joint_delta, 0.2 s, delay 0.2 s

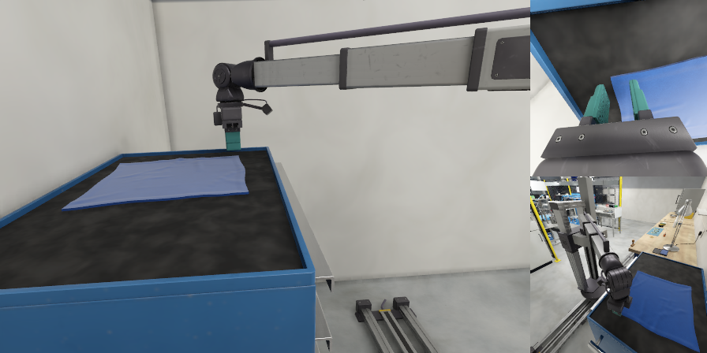R joints 37 201 199 2 -92 -41, 693 -467 998, 0 5 -100, -8 100 5, 34. Torso joints 711. Base. Camera 651 382 1156, -5 -96 -29, -100 6 -4

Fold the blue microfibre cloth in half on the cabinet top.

T491 B500500500
